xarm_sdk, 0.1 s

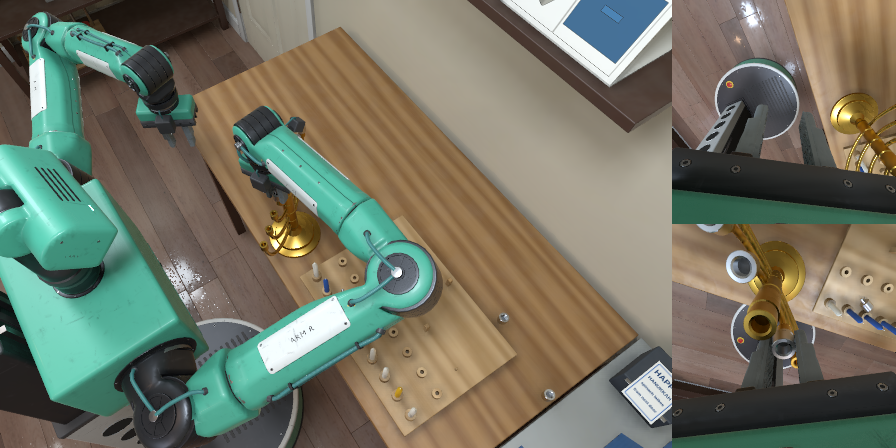R 425 51 264, 1 0 -100, 44 -90 1, 22. L 326 290 282, 0 0 -100, 83 -56 0, 34. Base. Camera 226 -487 1146, 26 40 -88, 81 -58 -3
right.set_servo_cartesian([424.9, 51.1, 263.7, 179.5, -0.4, 26.1])
right.set_gripper_position(171)
left.set_servo_cartesian([326.1, 289.9, 281.6, -180.0, 0.1, 56.2])
left.set_gripper_position(260)
base.move(0.0, 0.0, 0.0)

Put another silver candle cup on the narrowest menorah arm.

right.set_servo_cartesian([424.5, 52.1, 259.9, 179.5, -0.3, 26.1])
right.set_gripper_position(279)
left.set_servo_cartesian([325.7, 290.0, 281.7, -180.0, 0.1, 56.2])
base.move(0.0, -0.1, 0.0)
